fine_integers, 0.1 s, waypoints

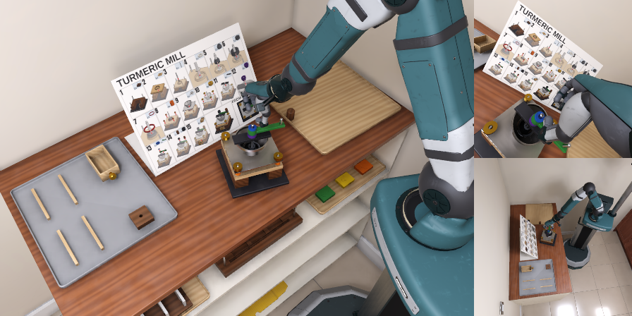R 319 -420 202, 12 4 -99, 33 -94 0, 21, tips 17 22 107, 17 72 108, 6 44 74. Base. Camera 485 351 1029, -10 -61 -78, -99 17 -1
31905,-42045,20157,-30679,-5196,-2004,2093,1705,2177,10685,1699,7166,10769,624,4373,7385,0,0,0

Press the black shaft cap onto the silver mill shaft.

30834,-43378,21438,-30712,-6051,-1266,2896,1505,1377,10985,1499,8066,11069,626,4348,7323,0,0,1
